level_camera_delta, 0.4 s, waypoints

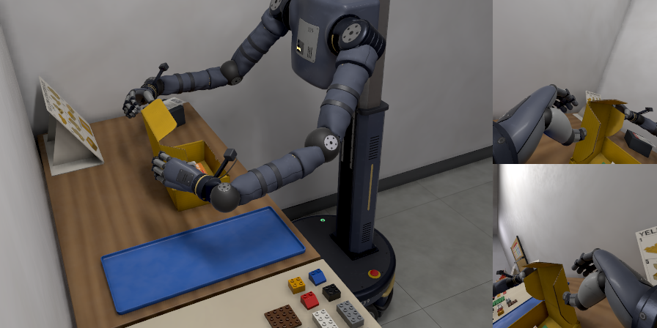R -361 727 1557, 39 26 -88, -73 -49 -47, 48, tips 15 15 124, 21 78 125, 4 78 125, -12 79 122, -28 80 109. L -232 724 1229, -31 26 91, 86 49 15, 48, tips 15 -16 124, 21 -78 125, 4 -78 125, -12 -79 122, -28 -81 109. Base. Camera 1733, -3 52 85, 100 5 0

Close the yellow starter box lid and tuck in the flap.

R504498483500500500501t500499500m500500500r500500500l500500500 L492500516501499499499t500500500i500500500m500500500r500500500l500500500 B500500500
